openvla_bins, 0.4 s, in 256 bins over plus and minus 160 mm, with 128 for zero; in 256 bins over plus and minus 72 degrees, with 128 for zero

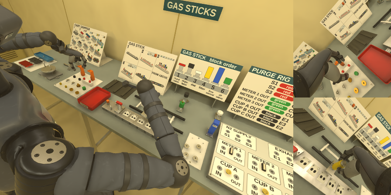R 5 38 782, -7 74 67, 37 -60 71, 20, tips 15 30 124, 24 64 125, 6 64 125, -10 42 56, -22 41 51. L -431 -192 900, -8 75 66, -71 42 -57, 43, tips 15 -18 125, 23 -76 126, 6 -75 125, -10 -40 66, -21 -39 59. Base. Camera 1520, 8 -75 -66

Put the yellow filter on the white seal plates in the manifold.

108 148 112 129 122 123 13 128 128 128 128 128 128 128 128 128 128 128 128 128 128 128 128 128 128 128 128 128 113 128 128 128 128 128 128 128 128 128 128 128 128 128 128 128 128 128 128
